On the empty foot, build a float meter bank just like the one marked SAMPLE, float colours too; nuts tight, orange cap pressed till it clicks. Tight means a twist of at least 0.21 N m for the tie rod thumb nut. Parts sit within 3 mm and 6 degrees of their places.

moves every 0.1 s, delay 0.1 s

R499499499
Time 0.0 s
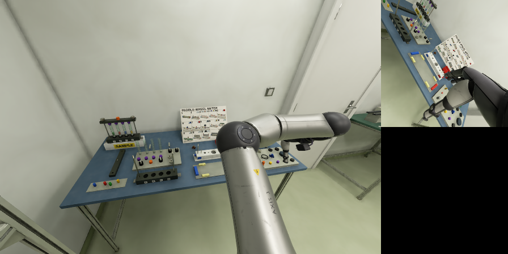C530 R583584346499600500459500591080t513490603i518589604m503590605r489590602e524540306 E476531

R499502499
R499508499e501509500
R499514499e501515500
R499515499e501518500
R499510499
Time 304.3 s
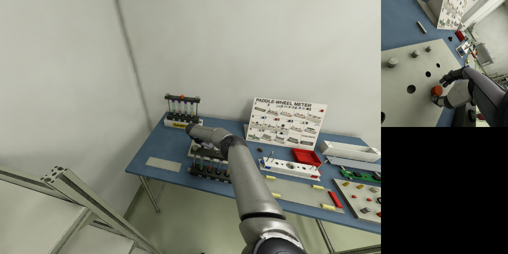C540 R524653376500600500599500484028t513520605i520560606m505560606r491534555e533579319 E476540

Rt500505500i500494500m500494500e503503500
Rt500505500i500493500m500494500
Rt500501499i500498499m500499499
Rt501511497i499494498m500495498r500500499
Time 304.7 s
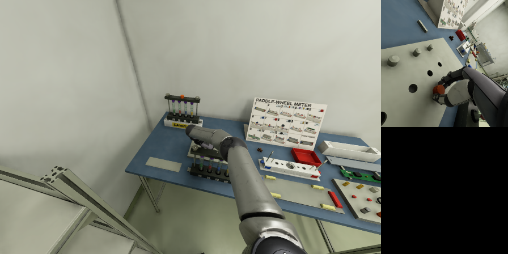C540 R524654376500600501599500484019t513522605i520554606m505554606r491534555e534580319 E476540

Rt502521492i499491496m499491495r500500498
Rt502526490i498488496m499488495
Rr500500498
Ri498487495m500488495r500500498
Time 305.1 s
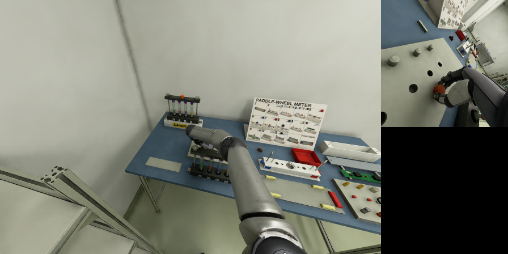C540 R524654376500600501599500484016t513525604i520553605m505554605r492534553e534580319 E476540

R499492498500497500500r500500498
R499480498500492500500r500500498
R500467498500486500500
R500459496500481500500t504524491r500500498
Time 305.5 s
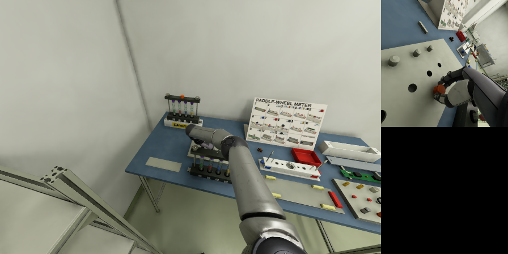C540 R524651375500600501599500489015t512525604i521552605m505554605r492534551e538575319 E476540

R500456495500478500500
R500455494500477500500r500501498e533471492
R500455493500477500500e532473490
R501456491500477500500
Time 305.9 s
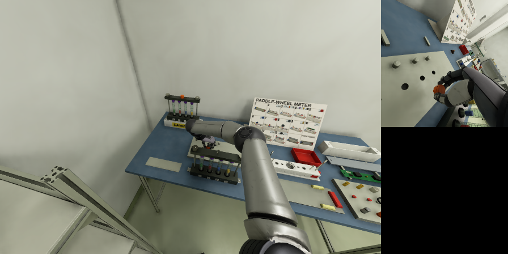C540 R524638375500600501599500510015t512525604i521552605m505553605r492534549e545567318 E476540

R501456488500476500500r500501499
R501457484500476500500
R501459481500476500500
R502461477500477500500
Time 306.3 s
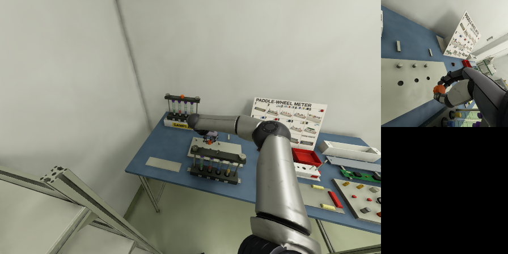C540 R525622371499600501592500540015t512525604i521552605m505553605r491536547e559556311 E476540

R502462475499477499500e536491479
R503464473499477499500
R503466471499476500500t505524491
R504468469500476500500
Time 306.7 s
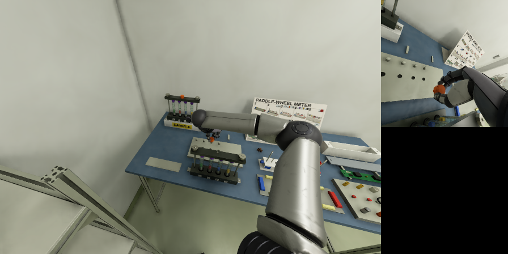C540 R526610363500600501577500563015t512525604i521552605m505553605r491536547e571554304 E476540

R504470467500476500500
R504473464500477500500
R504482464500478500500
R504496464499479500500
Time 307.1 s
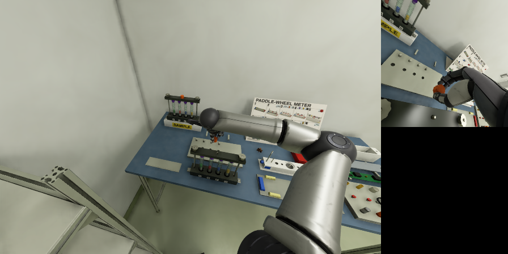C540 R528601352499600501557500582015t514524604i521552605m505553605r491536547e582557295 E476540

R503510470499480500500
R502520479499482500500
R500521488500487500500
hold
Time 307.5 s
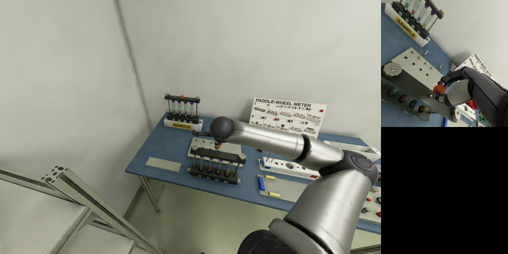C540 R529604343499600500537500593015t514524604i521552605m505553605r491536547e589566289 E476540

R499506498500497500500
hold
hold
hold
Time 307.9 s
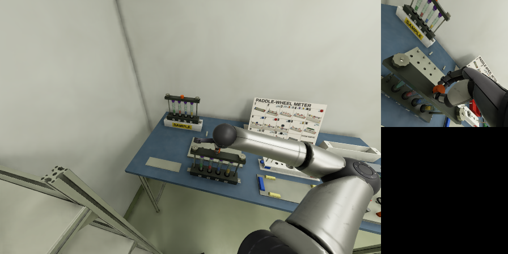C540 R529606342499600500533500594015t514524604i521552605m505553605r491536547e590567288 E476540

hold
hold
R499500500
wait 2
R499500500
R500501500t502525490i497487495
R500503500
R500505499
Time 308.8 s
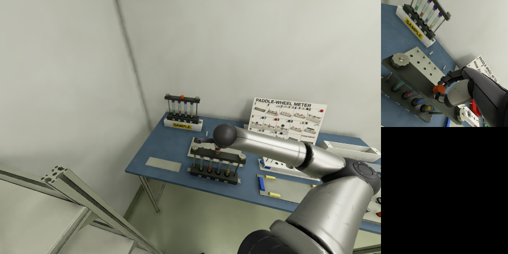C540 R529607342499600500533500594015t514524604i521552605m505553605r491536547e590567288 E476540

R500506499
R499506499
R499506500
R499506500
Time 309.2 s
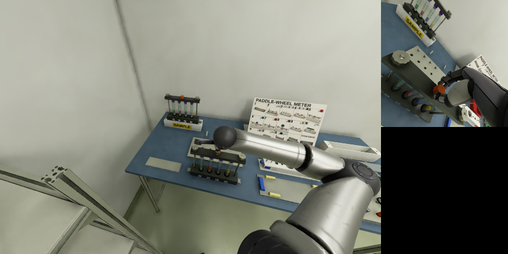C540 R530609342499600500533500594015t513524604i520552605m505553605r491536547e590568288 E476540

R499507500
R499507499
R499507499
R499508499500499500500
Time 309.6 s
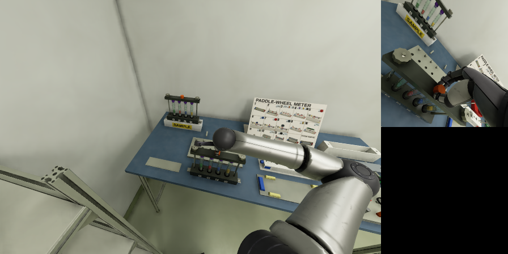C540 R530611342499600500533500594015t513524604i520552605m505553605r491536547e590568288 E476540

R499508499
R499508499
hold
hold
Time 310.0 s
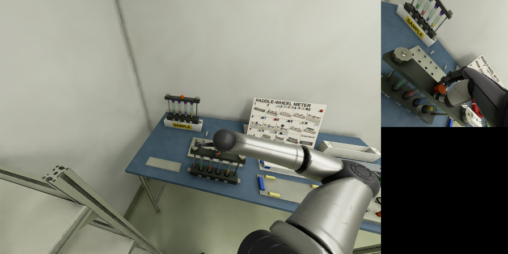C539 R530611343499600501532499595015t513525604i520552605m505553605r491536547e591569288 E476540

R499504500499501500500t502520493i498490497m500491497
R499502500t501508498i499496499m500496499
Rt500499500i500501500m500501500
R499502500499501499500t500498500i500502500m500502500
Rt500497500i500503500m500503500
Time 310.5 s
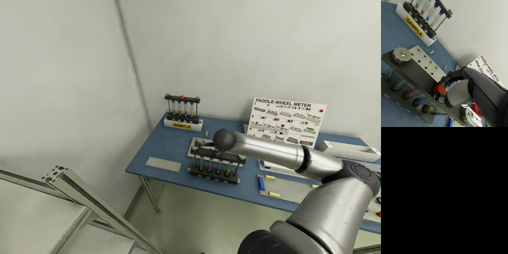C540 R530612343499600501533500594019t513522604i520554605m505555605r491536547e590569288 E476540

Rt500497500i500504500m500504500
R499500499500500500500t500490500i500512500m500511500r500499503
Rt500492500i500514500r500498505
Ri500510500r500498506
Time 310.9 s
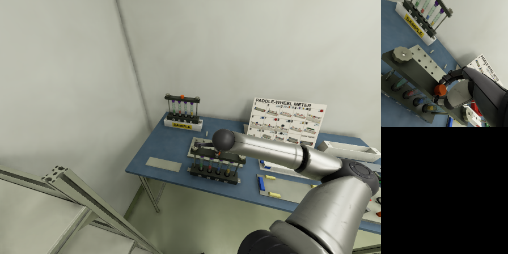C540 R530612342499600500534500594033t513516604i520562605m505562605r492535549e590568288 E476540

Ri500502500m500502500
Rr500500503
Ri500498500
R499493499
R500481499
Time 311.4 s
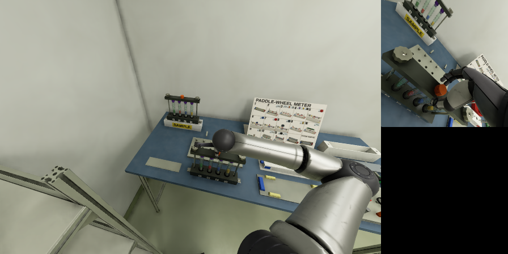C540 R530612342499600500534500594041t513513604i520566605m505566605r492534555e590568288 E476540

R503466495500498500500
R508454489500496500500
R513450482500494500500
R516452477500494500500
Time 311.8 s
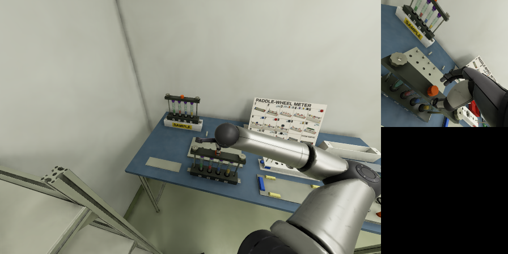C540 R531601340499600501531500595041t513513604i520566605m505566605r492534555e592569285 E476540

R515461478499495500500
R511472483
R507485489499498499500
R504497494
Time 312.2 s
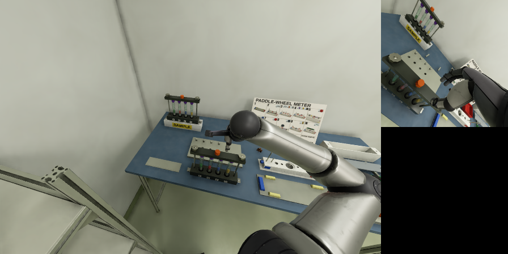C540 R536588334498600500526500597041t513513604i520566605m505566605r492534555e594573282 E476540

R501503497
R500503498500499500500
hold
hold
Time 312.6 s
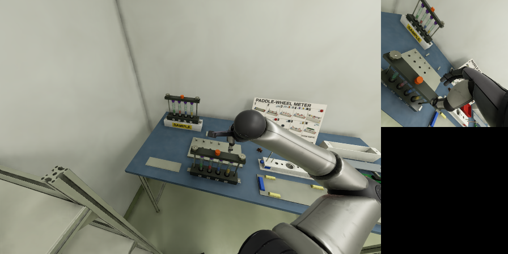C540 R537589333499600500525500597041t513513604i520566605m505566605r492534555e594574282 E476540

hold
R499500500
hold
hold
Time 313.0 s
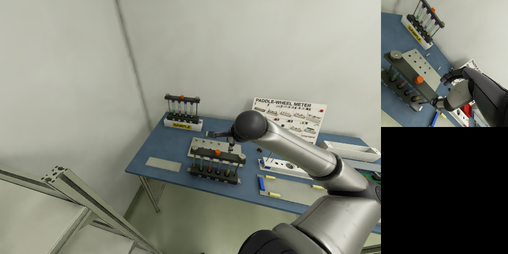C540 R537589333499600500524500597041t513513604i520566605m505566605r492534555e595574281 E476540

hold
hold
hold
hold
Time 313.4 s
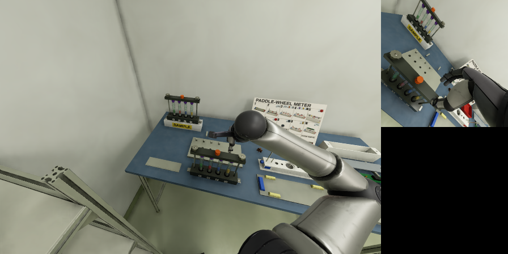C540 R537589333499600500524500597041t513513604i520566605m505566605r492534555e594574281 E476540

done
